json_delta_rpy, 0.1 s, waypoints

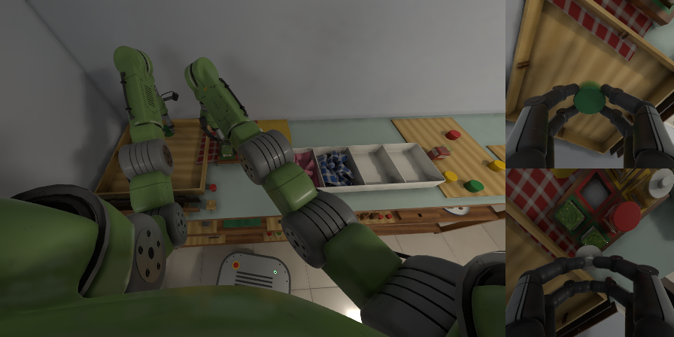R 551 223 156, 0 0 -100, -48 -88 0, 8, tips 18 -13 130, 18 11 131, -18 6 128, -18 -6 128. L 563 448 164, -3 4 -100, -76 -65 0, 30, tips 18 23 146, 18 -23 146, -18 -23 146, -18 23 146. Base. Head 9 57. Camera 103 14 669, 53 8 -84, 15 -99 0

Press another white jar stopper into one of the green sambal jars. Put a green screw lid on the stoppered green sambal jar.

{"right": {"position": {"x": 6.3, "y": -3.6, "z": -21.7}, "rotation": {"roll": 0.3, "pitch": 0.3, "yaw": -27.5}, "grip": 0.00, "thumb": {"thumb_x": 0.0, "thumb_y": 7.0, "thumb_z": -3.9}, "index": {"index_x": 0.0, "index_y": -14.0, "index_z": -8.9}, "middle": {"middle_x": 0.0, "middle_y": -6.8, "middle_z": -3.8}, "ring": {"ring_x": 0.0, "ring_y": 6.8, "ring_z": -3.8}}, "left": {"position": {"x": 0.5, "y": 0.2, "z": -0.5}, "rotation": {"roll": -0.1, "pitch": -0.1, "yaw": -0.7}, "grip": 0.13, "thumb": {"thumb_x": -0.6, "thumb_y": -8.2, "thumb_z": -2.2}, "index": {"index_x": 2.0, "index_y": 11.0, "index_z": -3.0}, "middle": {"middle_x": 2.0, "middle_y": 11.9, "middle_z": -3.8}, "ring": {"ring_x": 2.0, "ring_y": -10.0, "ring_z": -3.0}}, "base": {"forward": -0.1, "left": -0.5, "turn_left": 0.0}, "head": {"pan": 0.1, "tilt": 0.0}}
